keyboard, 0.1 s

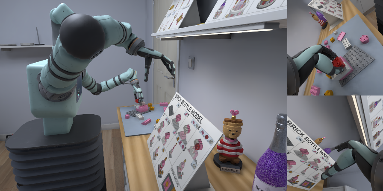R 54 120 643, 21 95 -23, 97 -24 -7, 81, tips 13 -10 103, 18 89 104, 3 89 105. L -47 408 1233, -1 100 1, -61 -1 79, 27, tips 13 -19 104, 18 -58 105, 4 -58 106. Base. Camera 504, 0 29 96, 100 2 0

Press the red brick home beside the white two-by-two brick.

L> f4 w1 x15 thumb 1 2 0 index 0 -1 0
